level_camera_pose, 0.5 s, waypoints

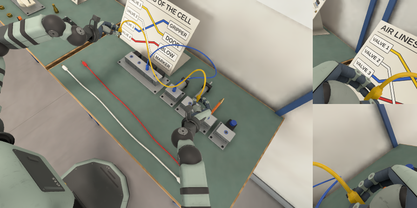R 205 571 316, -5 29 96, 99 16 1, 11, tips 13 27 105, 21 50 105, 6 50 104, -8 37 46. L -134 533 630, 87 44 22, 32 -16 -93, 11, tips 11 -28 104, 20 -51 106, 5 -52 105, -8 -36 47. Base. Camera 738, 6 89 45, 100 -7 0
R551643329495529596599516501011t500500500i500500500m500500500r500500500 L466633407587544522532484407011t500500500i500500500m500500500r500500500 B500500500

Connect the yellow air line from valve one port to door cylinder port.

R548650331532525591593508465000t502522492i497489496m499492497 L469645402583530547551493414000t504479492i498512496m500509497
